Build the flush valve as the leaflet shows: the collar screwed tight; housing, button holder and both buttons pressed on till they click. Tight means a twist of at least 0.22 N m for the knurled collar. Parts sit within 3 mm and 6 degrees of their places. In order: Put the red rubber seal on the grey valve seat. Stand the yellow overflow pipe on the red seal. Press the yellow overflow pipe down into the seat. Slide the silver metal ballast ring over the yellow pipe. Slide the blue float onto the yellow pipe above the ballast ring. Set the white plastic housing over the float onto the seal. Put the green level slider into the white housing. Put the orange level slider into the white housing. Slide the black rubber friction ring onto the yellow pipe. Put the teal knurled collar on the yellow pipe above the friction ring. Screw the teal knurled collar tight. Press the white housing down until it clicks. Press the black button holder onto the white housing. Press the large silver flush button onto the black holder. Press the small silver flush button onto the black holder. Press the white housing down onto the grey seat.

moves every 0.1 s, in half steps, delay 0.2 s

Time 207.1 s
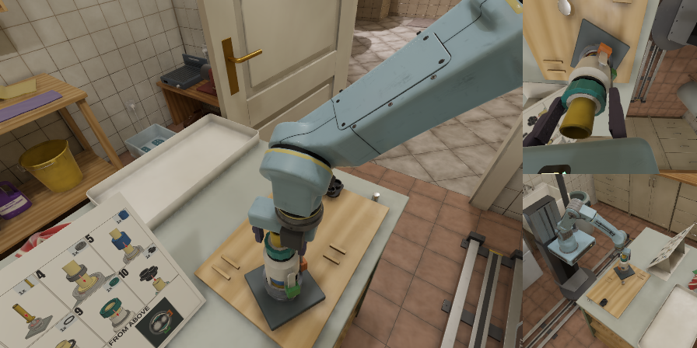C541 R507603318500600500593500463067e572505303

R498498517500444500500
R498498517500444500500
R498500515500448500500
R497502511500460500500
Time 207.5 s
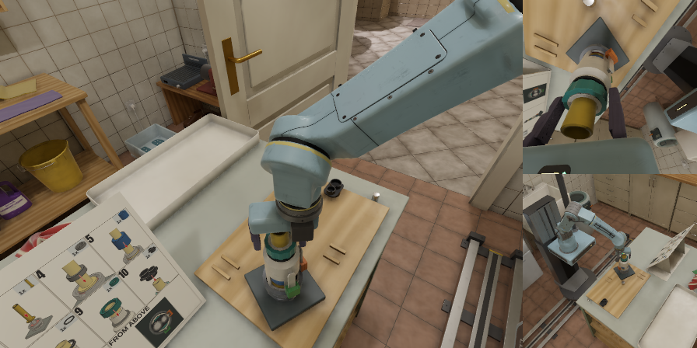C541 R507603321500600500600500505067e573506308

R496502507500472500500
R497502503500486500500
hold
R500500500
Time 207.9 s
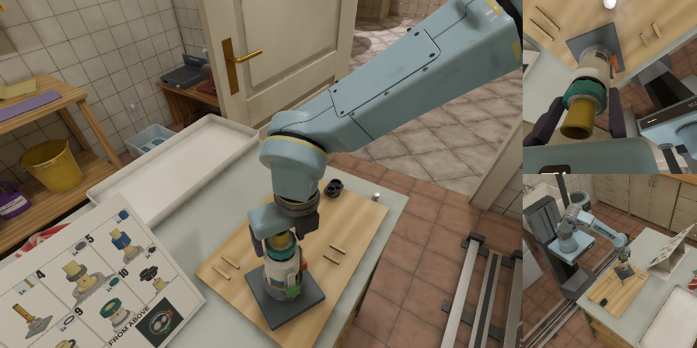C541 R506603324500600500591500541067e574508311

hold
hold
R497498497500500500460
R493498496500500500460
R493498496500500500460
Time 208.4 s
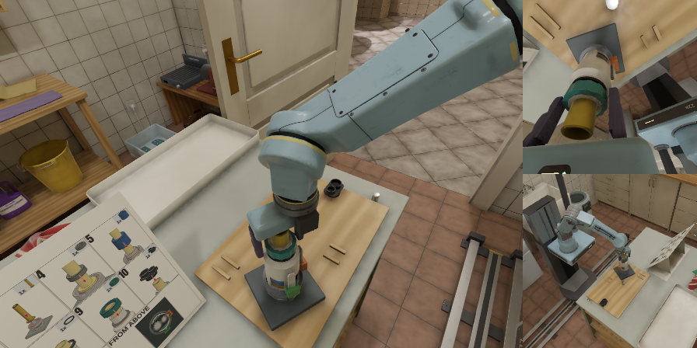C541 R506603324500600500591500542066e574508312

R498500499500500500460
R498500500500500502490
R498500500500500502490
R498500500500500500490
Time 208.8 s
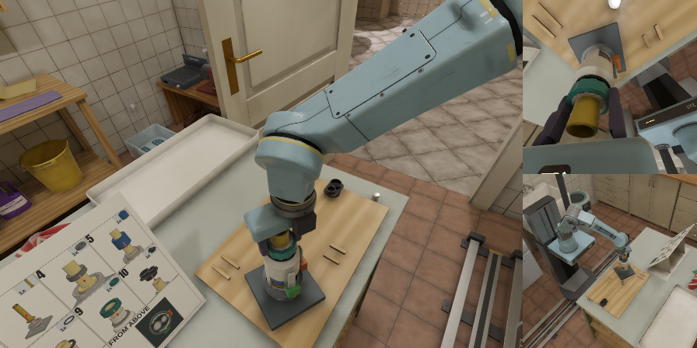C541 R505603324500600500591500542053e573509311

hold
R500500500
hold
hold
R500500498498504500500
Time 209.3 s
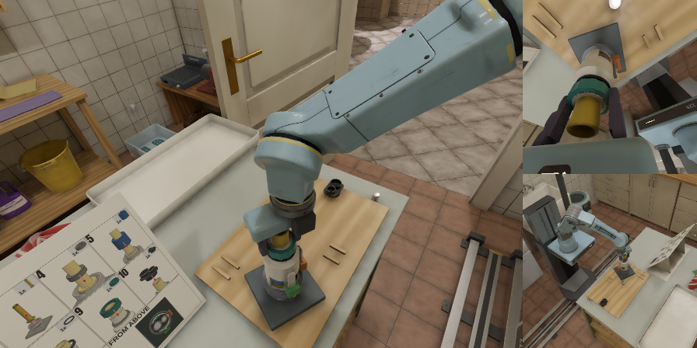C541 R505603324500600501591500542053e573509311

R499502496498512500500
R500502494500522502500
R500504492500532502500
R499504490498542500500
R499504488498546500500
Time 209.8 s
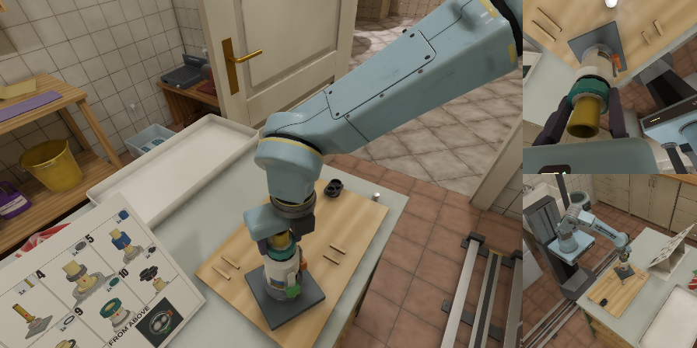C541 R505603323500600500593499537053e573508310

R499502488500548502500
R499502488500548502500
R497502488498550500500
R497502488498548500500
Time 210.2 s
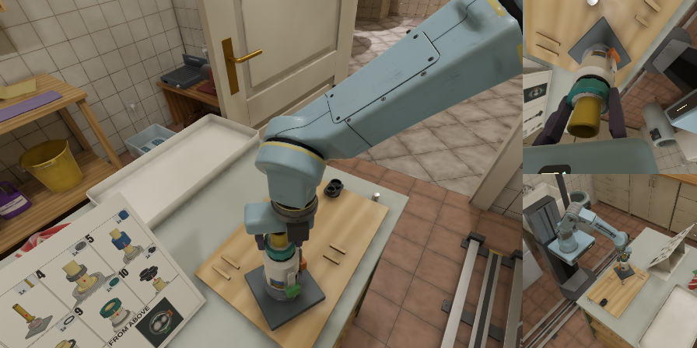C541 R506603321500600501600500501053e572507307

R495502489500548500500
R495502489500548500500
R493502489499548502500
R493502489499550502500
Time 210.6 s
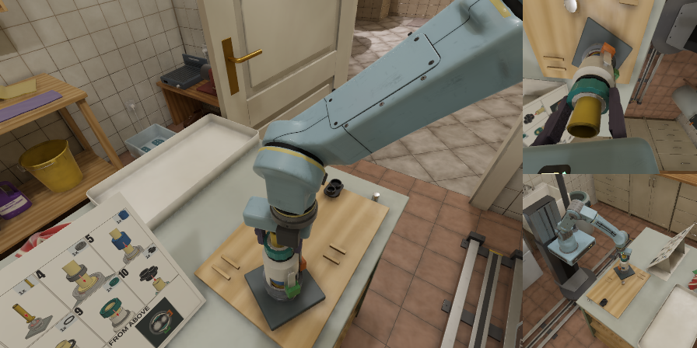C541 R505603318501600500593499464053e570506303

R491502490500548500500
R492502492500548500500
R492502492500548500500
R490502492500548500500
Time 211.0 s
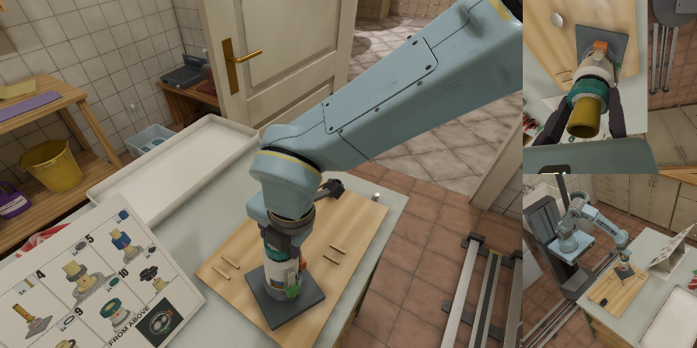C541 R504603316501600500574500433053e568505299

R488500495500548500500
R488500495498548500500
R487500497498548500500
R487502497500548500500
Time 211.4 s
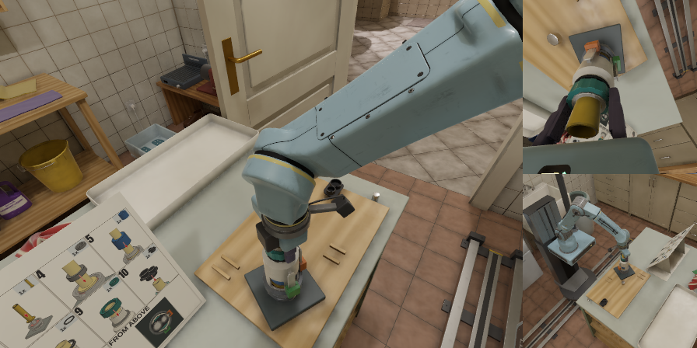C541 R502603315501600500549500413053e566505296

R489502497500548500500
R489502499500548502500
R490502501500548500500
R488502501498548500500
